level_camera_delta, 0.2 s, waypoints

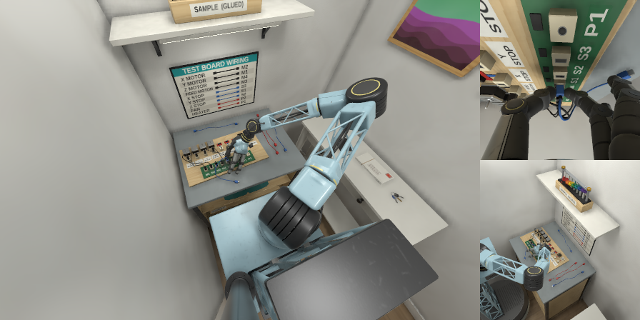R -72 842 542, -56 79 -25, 38 -1 -92, 12, tips 0 -19 176, 30 95 176, 0 17 178, -30 95 176. Base. Camera 901, 0 84 54, 100 0 0

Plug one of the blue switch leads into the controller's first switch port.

R504493501500500499499t500500499i500500500m500500499r500500500 B500500500
